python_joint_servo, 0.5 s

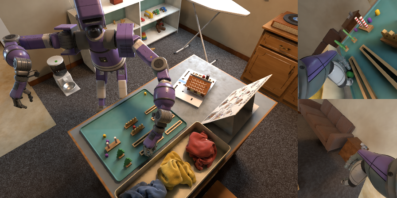R joints 137 86 -102 127 -119 79 -112, 458 -367 1002, 0 0 -100, 90 -43 0, 34, tips 15 22 125, 24 71 126, 6 71 125, -10 40 66. L joints -68 136 72 50 132 -37 -69, 683 335 844, 21 14 -97, -65 76 -3, 27, tips 15 -26 124, 24 -68 125, 6 -67 125, -10 -40 66. Torso joints 401. Base. Camera 1143 317 1816, -65 1 -76, 1 100 -1
right.servo_j([2.383, 1.502, -1.772, 2.212, -2.078, 1.385, -1.955])
right.gripper.move(0.034)
right.move_thumb(0.015, 0.022, 0.125)
right.move_index(0.024, 0.071, 0.126)
right.move_middle(0.006, 0.071, 0.125)
right.move_ring(-0.010, 0.040, 0.066)
left.servo_j([-1.178, 2.372, 1.249, 0.870, 2.310, -0.637, -1.211])
left.gripper.move(0.027)
left.move_thumb(0.015, -0.026, 0.124)
left.move_index(0.024, -0.068, 0.125)
left.move_middle(0.006, -0.067, 0.125)
left.move_ring(-0.010, -0.040, 0.066)
torso.move(0.401)
base.move(0.000, 0.000, 0.000)

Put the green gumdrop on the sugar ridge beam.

right.servo_j([2.383, 1.501, -1.772, 2.211, -2.078, 1.385, -1.955])
left.servo_j([-1.181, 2.375, 1.249, 0.864, 2.311, -0.640, -1.215])
left.gripper.move(0.014)
left.move_thumb(0.015, -0.033, 0.124)
left.move_index(0.024, -0.061, 0.125)
left.move_middle(0.006, -0.061, 0.125)
